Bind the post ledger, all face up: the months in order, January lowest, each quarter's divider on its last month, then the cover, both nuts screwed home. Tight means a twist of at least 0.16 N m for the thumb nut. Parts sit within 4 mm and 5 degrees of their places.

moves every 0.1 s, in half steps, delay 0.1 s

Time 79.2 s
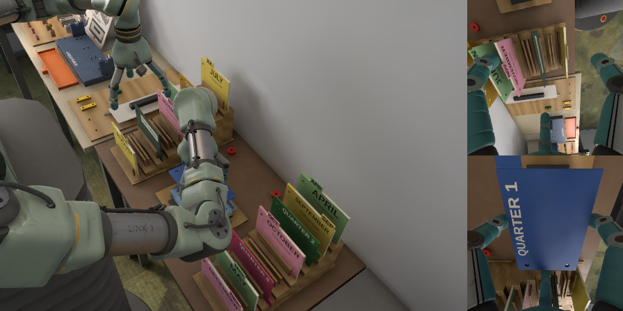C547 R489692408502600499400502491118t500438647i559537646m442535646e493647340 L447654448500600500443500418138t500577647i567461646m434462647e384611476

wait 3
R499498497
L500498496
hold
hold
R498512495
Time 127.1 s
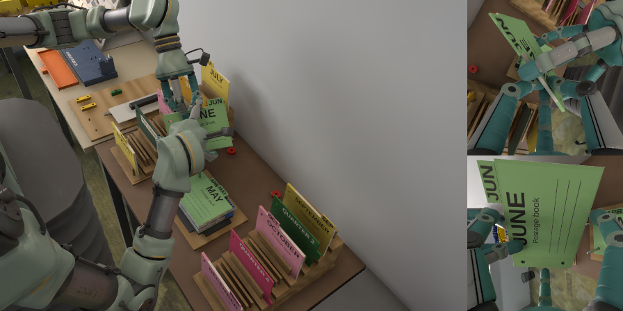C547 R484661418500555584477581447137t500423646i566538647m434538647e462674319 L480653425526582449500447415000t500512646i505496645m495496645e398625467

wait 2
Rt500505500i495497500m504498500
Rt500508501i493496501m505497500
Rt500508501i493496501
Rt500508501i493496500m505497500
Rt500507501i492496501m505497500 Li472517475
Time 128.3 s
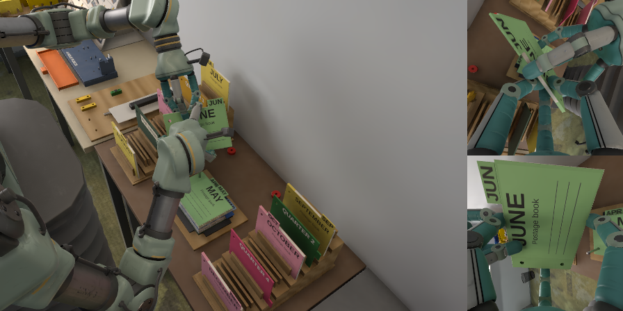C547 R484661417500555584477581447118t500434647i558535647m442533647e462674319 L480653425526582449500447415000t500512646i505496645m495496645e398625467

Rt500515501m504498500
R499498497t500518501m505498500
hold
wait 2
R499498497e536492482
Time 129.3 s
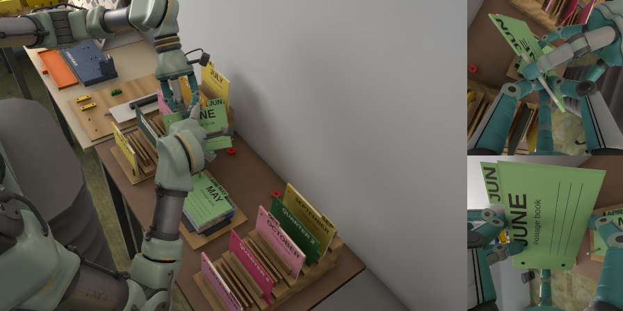C547 R484661418500555584477581447116t500437648i558537646m443534646e469672315 L480653425526582449500447415000t500512646i505496645m495496645e398625467

Re609444456
Re606438461
Re601432468
Re596426474
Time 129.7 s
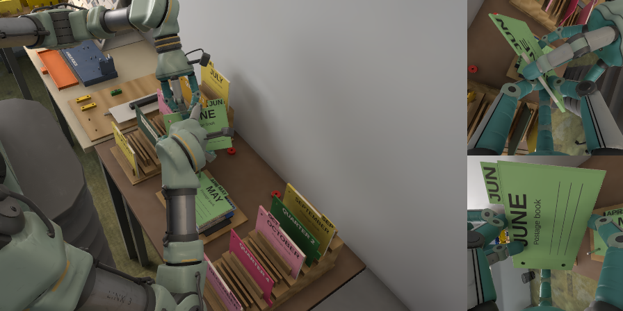C547 R484661418500555584477582447116t500437648i558537646m443534646e485664308 L480653425526582449500447415000t500512646i505496645m495496645e398625467

Re588426481 Lt500481489i478513482m522514482
R498500495e570438486 Lt500493497i492505495m508505495
Re547456490 L499498497t500501500i501500500m499500500
R498502495 Lt500502500i502499500m498499500
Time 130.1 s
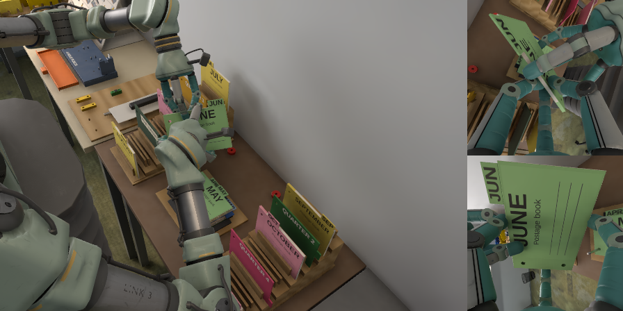C547 R484661418500554584477582447116t500437648i558537646m443534646e498654304 L480653425526582449500447415002t500513646i506496646m494496646e398625467

L498500495t500503499i503499499m498499499
R500502496 Lt500503499i503499499m497499499
R501504494m500497501 L498502495t500509500i512494500m489494500
R504508488497502501500m501495502 Lt500507501i514493501m486493501
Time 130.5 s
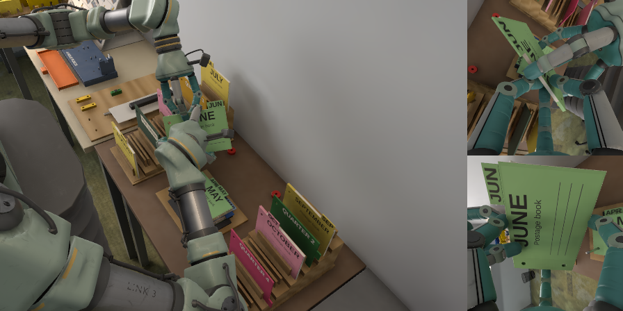C547 R484661417500555584477581447116t500438648i558538646m443535646e501651303 L480653425526582449500447415010t500517646i509494645m491494645e398626467

R504516482494508504500m501493503 L499498497t500503501i511495501m489495501
R509522473487518509500i489487502m504492503 L496488504i504498501m496498501
R512526468476530517500t500513500m506493502 L490478511t500499500i500500501
R515528465464544522500m508495501 L479466525504504502500
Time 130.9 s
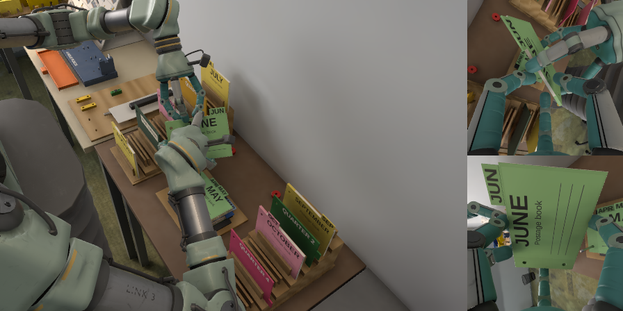C547 R485664415501557582474580445116t500439648i558539646m441532648e500652302 L480653425526582449500447415030t500522647i520488646m480488646e398626467

R517526466456554530500 L464462536508510502500i499501500e484468519
R520526465451560531500 L444468550519520503500e475462523
R520526465448562532500 L424480558527530504500
R520528463446564531500 L408494564535538506500
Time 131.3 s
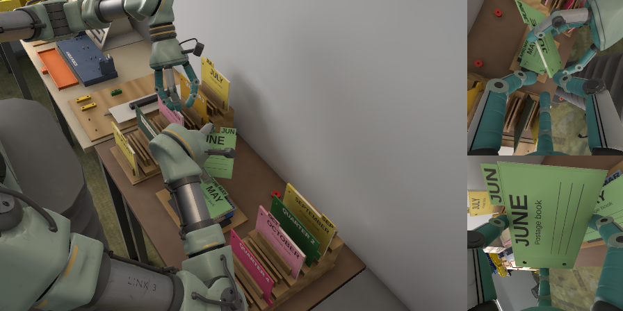C547 R488670409512575565446560441116t500438648i559538646m442532648e500652307 L474648430523585452496452413029t500522647i520489647m480489647e396621470

R520528463446564531500 L402502563539542506500
R522528464446564533500 L408508555541546507500
R522528464447564534500 L419512547542546505500
R522532469448562532500 L432514533543548508500e485482508
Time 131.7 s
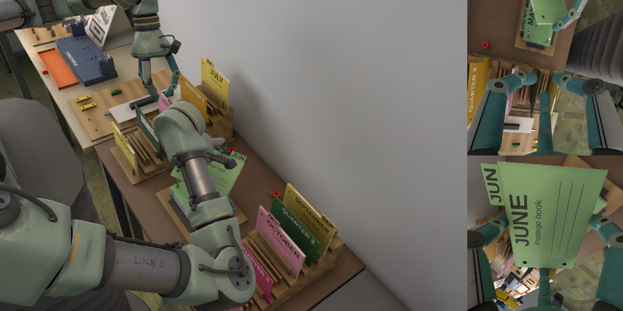C547 R491675403514592537419532451116t500438648i559538646m442532648e503646317 L460649441512593466477469408028t500522647i519489647m480489647e388615474

R520540470452558530500 L444516523544546506500
R514550480458552526500 L452516516543546508500
R506560487464544522500 L458516513539542506500
R503556495474532516500 L466512510533536505500
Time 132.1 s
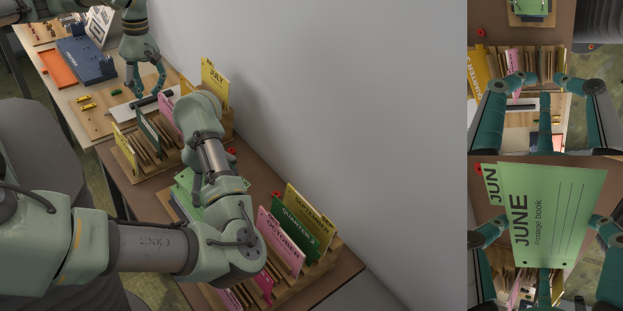C547 R494682398506599510404508472116t500438648i559538646m442532648e507639325 L451652446503599486456489411028t500522647i519489647m480489647e385612475

R498546499481522511500e480514528 L474510507525526504500
R498528499 L483504503
L491502500508508502500
L496498498
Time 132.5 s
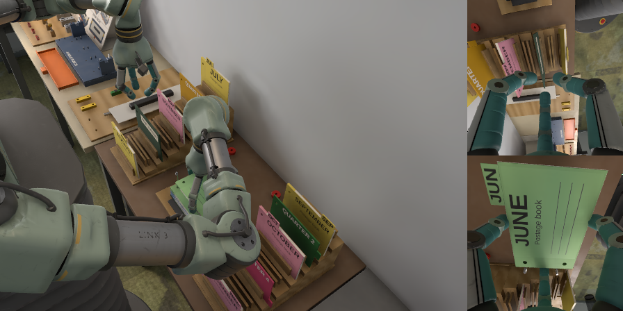C547 R494689398500600499401500484116t500438648i559538646m442532648e505640329 L447654448500600499444499417028t500522647i519489647m480489647e385611476

hold
R499498497
hold
R497498501 Lt500505500i503498500m497498500
R493496510502500501500 Lt500513500i511494500m490494500
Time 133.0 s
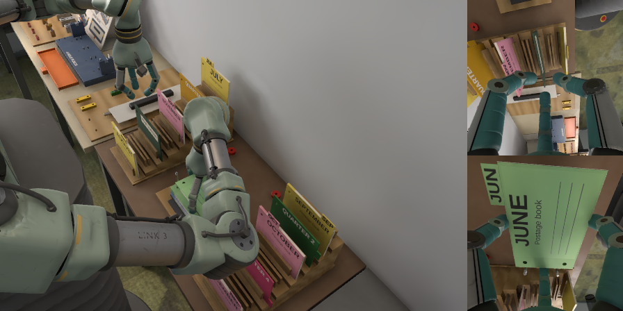C547 R494690398500600499401500484116t500438648i559538646m442532648e504640330 L447654448500600500443500418028t500522647i519489647m480489647e385610476

R485496522 Lt500521500i518490500m483490500
R476496535504502502500 Lt500525500i522487500m478487500
R471496544 Lt500526500i524486500m476486500
R471496544 Lt500526500i524486500m475486500
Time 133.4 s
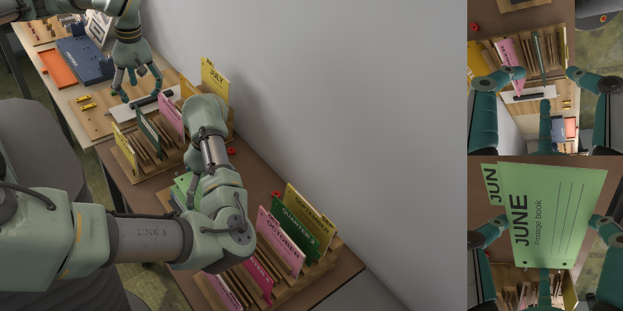C547 R492690402499600500401499485116t500438648i559538646m442532648e503640332 L447654448500600500443500418074t500546647i538478647m462478647e385610476

R478496536503502499500 Lt500528500i525486500m475486500
R484498523 Lt500518499m483490499
R489498513 Lt500510499
R494500504 Li503498499
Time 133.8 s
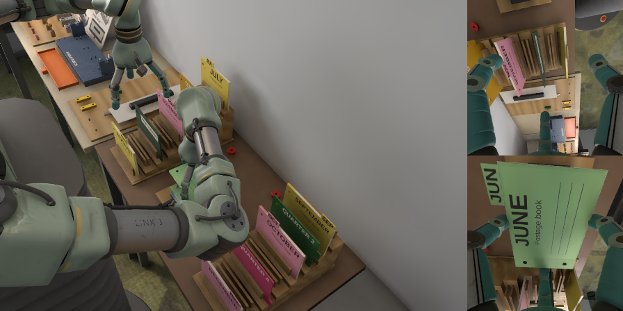C547 R489690408500600501401500485116t500438648i559538646m442532648e500640338 L447654448500600500443500418135t500576647i565463647m435462647e385610476

R498502499 Lt500501500
R499504497
R499504497
R499504497
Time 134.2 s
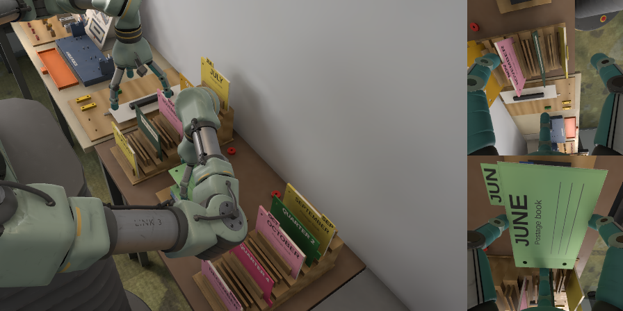C547 R488691408500600501401500486116t500438648i559538646m442532648e500641338 L447654448500600500443500418138t500577646i567462647m434462647e385610476

R499502497
R499502497
hold
hold
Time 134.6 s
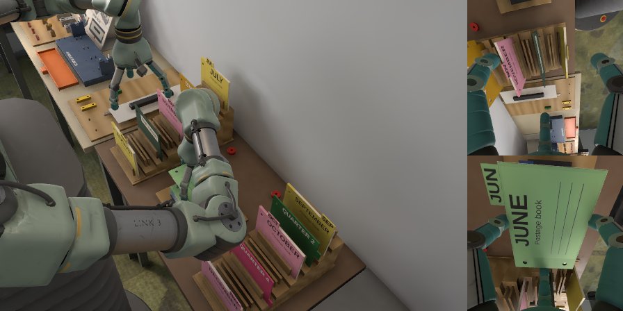C547 R488692408500600501401500486116t500438648i559538646m442532648e499641338 L447654448500600500443500418138t500577646i567462647m434462647e385610476

hold
hold
R499514497
R499534497
R499556497
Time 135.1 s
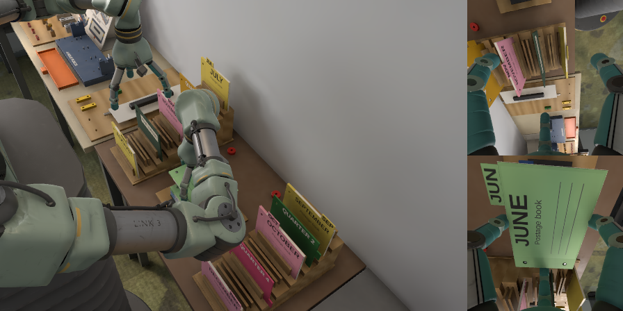C547 R488692408500600501401500486116t500438648i559538646m442532648e499641338 L447654448500600500443500418138t500577646i567462647m434462647e385610476

R499568497e464542496
R499558497
R500542496
hold
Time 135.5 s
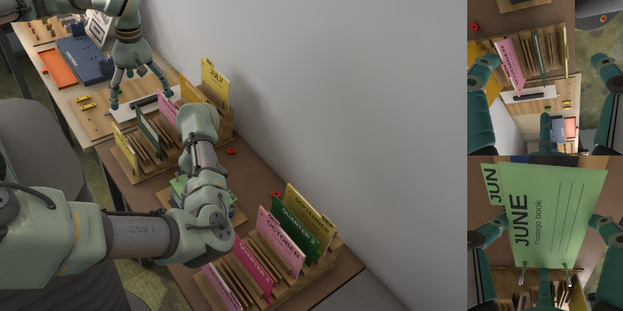C547 R488702408499600501401499485116t500438648i559538646m442532648e495647337 L447654448500600500443500418138t500577646i567462647m434462647e385611476

hold
R499500497
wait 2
Rt500510500i491491502m501501499
R499494497t500503500i497497501
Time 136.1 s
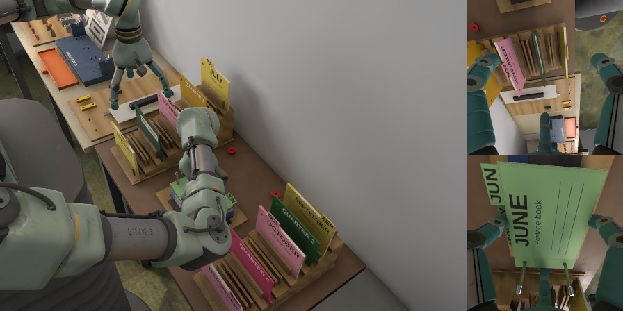C547 R488704408500600501401500486116t500438648i559538646m442532648e493648337 L447654448500600500443500418138t500577646i567462647m434462647e385610476

Rt500499500i501500500m499500500
R499490497t500498500i502501500m498500501
R499478497t500497500i503501500m497501501
R499460497t500496500i503502500m497502501
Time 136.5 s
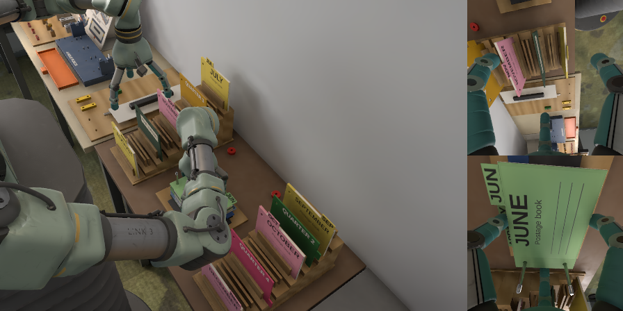C547 R488704408500600501401500486120t500437648i560540646m441533647e493648337 L447654448500600500443500418138t500577646i567462647m434462647e385611476

R499428497t500488500i506501501m493504500
R500402496t500489499i504499500m495504499
R500396496t500492499i503498501
R500410496
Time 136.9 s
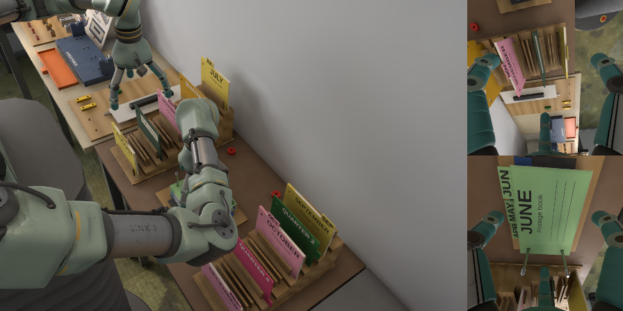C547 R488696408500600502401500486136t500426648i566541646m434537648e497644338 L447654448500600500443500418138t500577646i567462647m434462647e385611476

R497440496
R499466497i500499500
Rm500501500
hold
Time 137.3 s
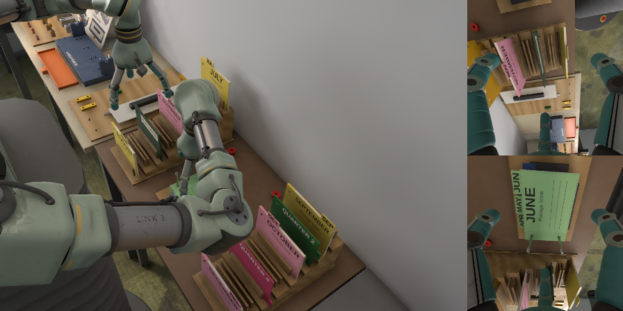C547 R488685408500600502401500486139t500423647i567539647m433538647e502637339 L447654448500600500443500418138t500577646i567462647m434462647e385611476

hold
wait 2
R506488492500502500500t500504500i496498500m503498500
R516474486502506501500t500512500i489494500m510494500
R533450474503512499500
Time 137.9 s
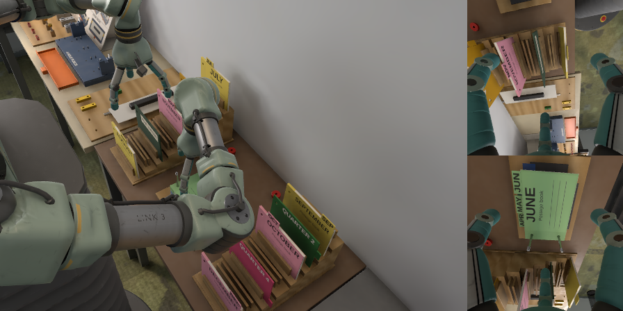C547 R488685408500600501401500486138t500423647i567539647m433539647e502637339 L447654448500600500443500418138t500577646i567462647m434462647e385611476

R547428463503518499500t500508500i490494500m509495500e544454470
R560412456501522498500t500505500i490494500m509495500
R567404451501524498500t500504500i490494500m509494500
R573404447504526497500t500505500i490494500m509494500
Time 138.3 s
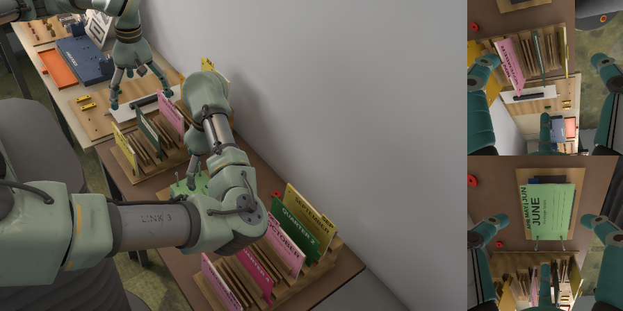C547 R493678405500600502400500492112t500436647i555532647m444532647e508631335 L447654448500600500443500418138t500577646i567462647m434461647e385610476

R580410442504528497500t500507500i490494500m509494500
R587424436504528497500t500508500i490494500m510495500
R595438431504530497500t500508500i490494500m510495500e537454429
R599448426504532497500t500508500i490494500m510494500e530466426
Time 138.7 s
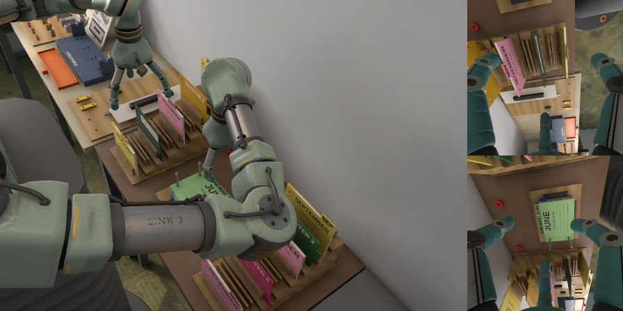C547 R506663396502600504400502507086t500444647i541524647m457525647e517619326 L447654448500600500443500418138t500577646i567462647m434462647e385610476

R602454425504532497500t500508500i490494500m510494500
R603462424502532496500t500511500i489494500m511494500
R604470425502532496500t500512500i489494500m511494500
R601488427502530496500t500512500i490494500m511493500
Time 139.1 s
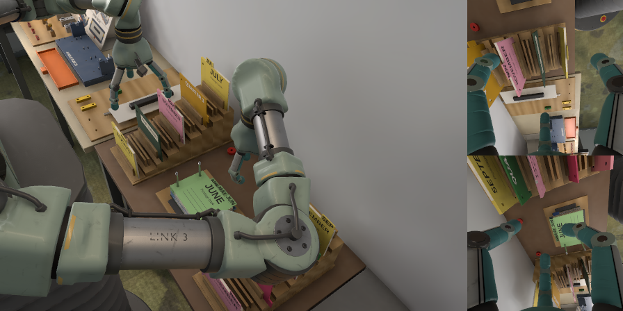C547 R521656385504600505403503524061t500455647i529517647m469518647e522614314 L447654448500600500443500418138t500577646i567462647m434462647e385611476

R596508432502526496500t500513500i495497500m505497500
R580532442501520498500t500513500i496498500m506497500e493532456
R561546454501516498500t500505499i498499499m503498499e488544470
R537548469t500507497i489493495m513493495
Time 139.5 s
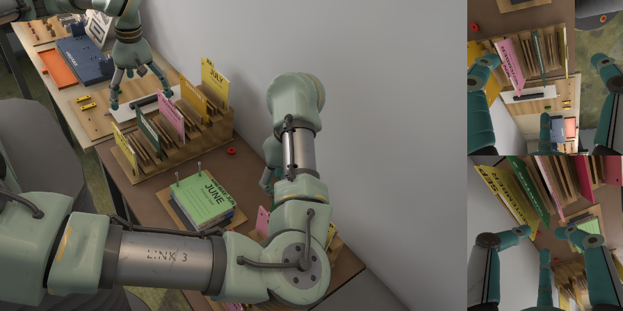C547 R535655376506600505407504536039t500468647i521512647m477513647e523613304 L447654447500600500443500418138t500577646i567462647m434461647e385610476

R517540484t500504500i499499500m502499500
R505524494t500507498i493496497m507496497
Rt500514494i485492492m515491491
Rt500501500i500501500m499500500
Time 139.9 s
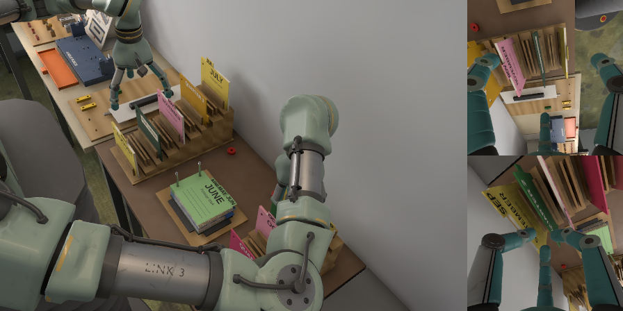C547 R541662372507600505409504541023t500477646i516509645m485509645e521619301 L447654447500600500443500418138t500577646i567462647m434461647e385611476

Rt500497503i508505504m492505504
Rt500493504m488507506
hold
R496500498
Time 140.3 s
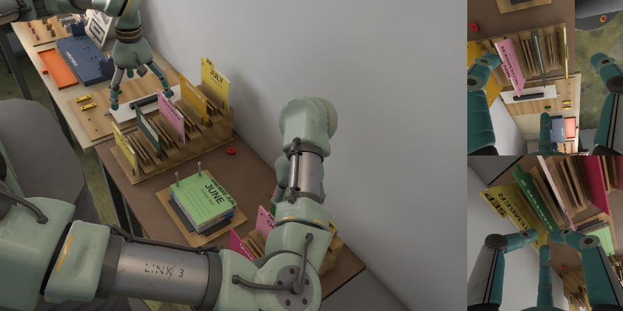C547 R542663372507600505409504542024t500479646i516510646m483510646e521619301 L447654447500600500443500418138t500577646i567462647m434462647e385611476

R496510498
R496524498
R496538498
R498546499
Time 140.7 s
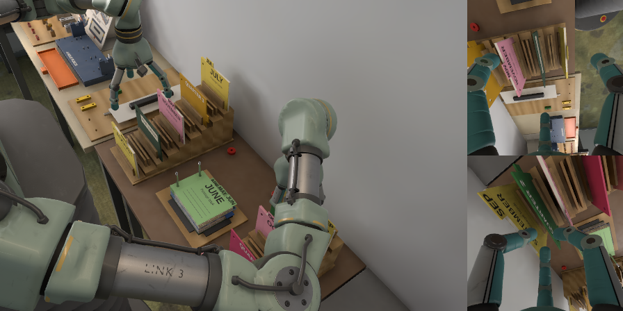C547 R541664372507600505409504541028t500478646i519511647m481511647e521620301 L447654447500600500443500418138t500577646i567462647m434461647e385611476

R498542499
R498534499
R498520499
hold
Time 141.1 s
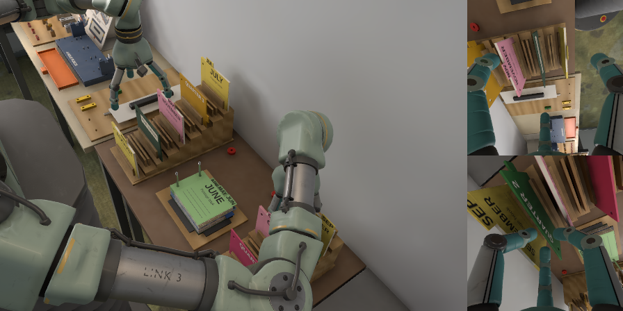C547 R541671372507600505409504541028t500478646i519511647m481511647e519624301 L447654447500600500443500418138t500577646i567462647m434462647e385611476

hold
R496500498i501500500
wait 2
Rt500504500i497498500m504498500
L500498496
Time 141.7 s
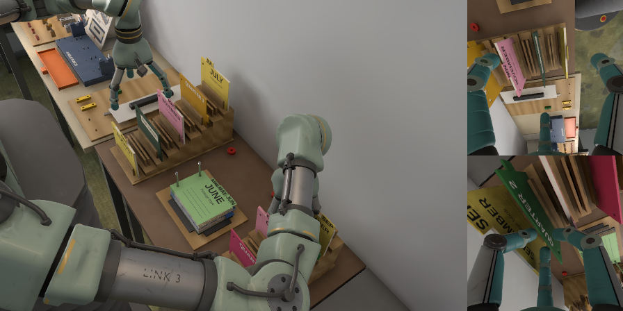C547 R541673372507600505409504541027t500478646i518510646m481511647e518625301 L447654447500600500443500418138t500577646i567462647m434461647e385611476

Rt500504501i497498501m505497500
Rt500504500i496498500m505497500 L501498494
Rt500505500i496498500m505497500
Rt500506500i495497500m505497500 L502496496
